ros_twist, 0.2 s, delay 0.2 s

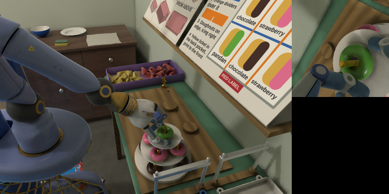R 536 -8 159, 73 23 -64, -58 -30 -76, 61, tips 0 29 102, 46 26 147, -30 17 146. Base. Camera 515 -483 619, -8 80 -59, 99 10 0

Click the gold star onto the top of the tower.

twist: {linear: {x: -0.017, y: 0.011, z: 0.053}, angular: {x: 0.00, y: 0.00, z: 0.00}}
gripper: {position: 0.061}
thumb: {thumb_x: 0.000, thumb_y: 0.000, thumb_z: 0.000}
index: {index_x: 0.000, index_y: 0.000, index_z: 0.000}
middle: {middle_x: 0.000, middle_y: 0.000, middle_z: 0.000}
cmd_vel: {linear: {x: 0.000, y: 0.000}, angular: {z: 0.00}}
